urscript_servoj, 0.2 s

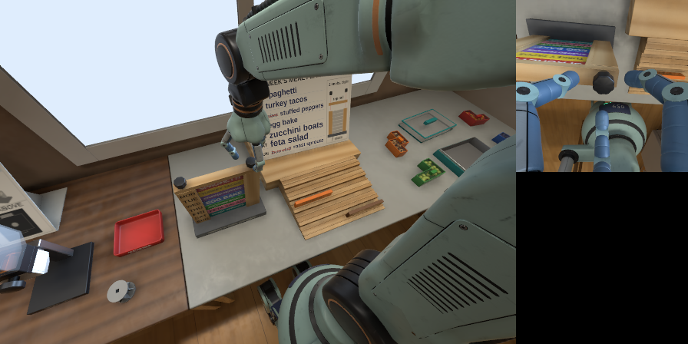R joints -9 -7 115 -2 62 131, 345 54 295, 1 0 -100, -52 -86 0, 59, tips 0 -38 147, 33 19 147, -33 19 146. Torso joints 255. Base. Camera 39 179 692, 52 -25 -82, -43 -90 0
servoj([-0.1616, -0.1140, 2.0080, -0.0294, 1.0860, 2.2852])
rq_move(148)
set_thumb([0.000, -0.038, 0.147])
set_index([0.033, 0.019, 0.147])
set_middle([-0.033, 0.019, 0.146])
set_torso([0.255])
set_base([0.000, 0.000, 0.0000])

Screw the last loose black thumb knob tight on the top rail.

servoj([-0.1794, -0.1756, 1.9719, -0.0449, 1.1656, 2.2481])
set_thumb([0.000, -0.039, 0.146])
